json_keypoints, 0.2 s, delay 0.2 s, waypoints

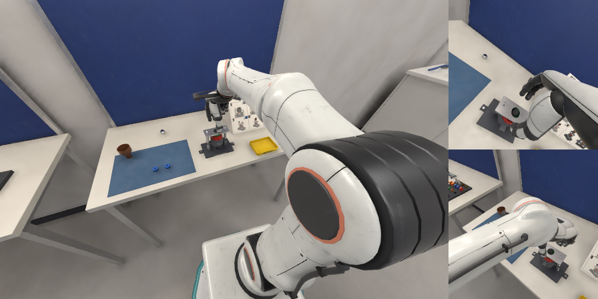R 598 31 170, 0 -1 -100, 99 11 0, 78, tips 21 17 177, 34 116 178, 9 116 178, -14 57 93, -30 55 85. Camera 19 136 592, 68 -17 -72, -25 -97 0
{"arm": {"points": [597.9, 32.1, 290.3, 549.5, 26.3, 170.2, 646.9, 36.6, 170.4], "thumb": [21.1, 16.8, 176.8], "index": [34.1, 116.2, 177.9], "middle": [9.0, 115.7, 178.0], "ring": [-13.8, 57.2, 93.4], "little": [-30.4, 55.2, 85.1]}}

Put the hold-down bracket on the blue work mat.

{"arm": {"points": [597.9, 31.5, 279.4, 549.9, 26.2, 159.4, 646.0, 36.1, 159.4], "thumb": [21.3, 17.1, 176.8], "index": [34.1, 115.2, 177.9], "middle": [8.9, 115.6, 178.0], "ring": [-13.8, 57.3, 93.6], "little": [-30.2, 55.2, 85.1]}}
